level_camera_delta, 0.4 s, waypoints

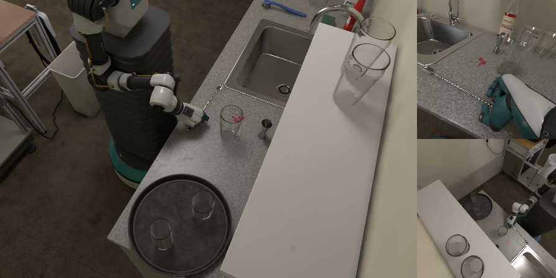R 3 1072 776, 16 91 38, 93 0 -38, 8, tips 17 30 106, 18 64 108, 7 43 74, -10 40 65, -22 39 60. Camera 1079, 4 85 53, 100 -5 0

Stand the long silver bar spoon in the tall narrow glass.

R500504500500500500501t500500500i500500500m500500500r500500500l500500500
